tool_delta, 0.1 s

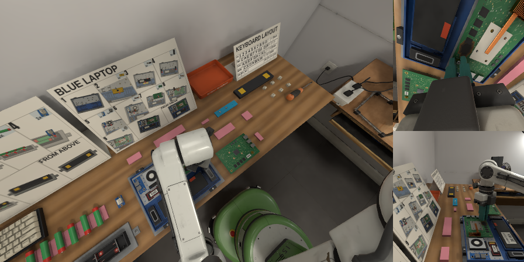R -3 526 84, 0 100 0, -94 0 34, 11. Base. Head -35 68. Camera 569, 0 93 38, 100 0 0

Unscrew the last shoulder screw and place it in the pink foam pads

R500500500500500501512 B500500500
